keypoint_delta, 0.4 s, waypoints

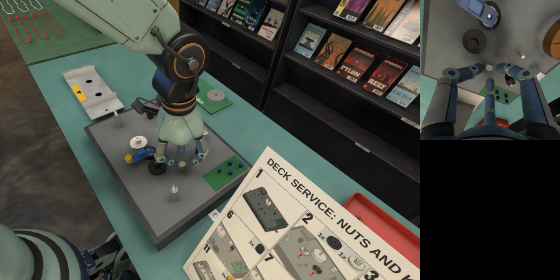R -38 406 306, 0 100 0, 77 0 63, 27, tips 0 -22 146, 18 11 146, -19 11 147. Base. Camera 1295, 5 75 66, 100 -6 0

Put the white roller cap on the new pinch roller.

R499524500503501503497501497t500501500i500500500m501500500 B500500500
